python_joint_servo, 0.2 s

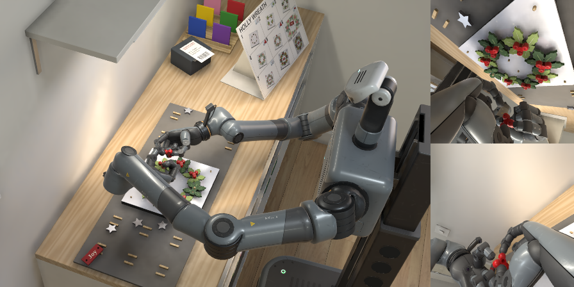R joints 19 27 -30 116 41 -33 98, 593 34 157, 8 100 0, 96 -7 -26, 9, tips 17 28 108, 25 63 109, 6 45 63, -14 43 56. L joints 74 47 -63 64 150 -94 139, 585 40 157, -13 -99 4, 69 -6 72, 19, tips 18 -22 108, 26 -70 109, 6 -44 75, -13 -41 67. Torso joints 553. Base. Camera 241 1154 1486, 12 -67 -73, -96 -26 7
right.servo_j([0.336, 0.474, -0.526, 2.019, 0.714, -0.575, 1.712])
right.gripper.move(0.009)
right.move_thumb(0.017, 0.028, 0.108)
right.move_index(0.025, 0.063, 0.109)
right.move_middle(0.006, 0.045, 0.063)
right.move_ring(-0.014, 0.043, 0.056)
left.servo_j([1.286, 0.826, -1.097, 1.122, 2.620, -1.645, 2.423])
left.gripper.move(0.019)
left.move_thumb(0.018, -0.022, 0.108)
left.move_index(0.026, -0.070, 0.109)
left.move_middle(0.006, -0.044, 0.075)
left.move_ring(-0.013, -0.041, 0.067)
torso.move(0.553)
base.move(0.000, 0.000, 0.000)

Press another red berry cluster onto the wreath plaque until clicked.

right.gripper.move(0.000)
right.move_thumb(0.018, 0.033, 0.105)
right.move_index(0.024, 0.057, 0.107)
right.move_ring(-0.013, 0.042, 0.057)
left.servo_j([1.286, 0.820, -1.094, 1.128, 2.620, -1.633, 2.425])
left.move_index(0.026, -0.071, 0.109)
